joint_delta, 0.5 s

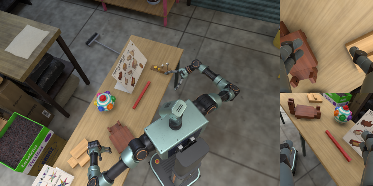R joints -4 56 102 116 -70 -4, 452 -269 351, 21 86 -47, 96 -9 27, 126, tips 0 -75 146, 12 74 147, -12 74 147. L joints -31 72 108 64 -66 -92, 322 478 167, 0 -1 -100, 35 94 -1, 90, tips 0 54 145, 12 -53 147, -12 -53 147. Torso joints 893. Base. Camera -232 269 1845, 44 -16 -88, -54 -84 -11

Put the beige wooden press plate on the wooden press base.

R498500513493506510500 L494506491509513492501t500500500i500500500m500500500 B488564456
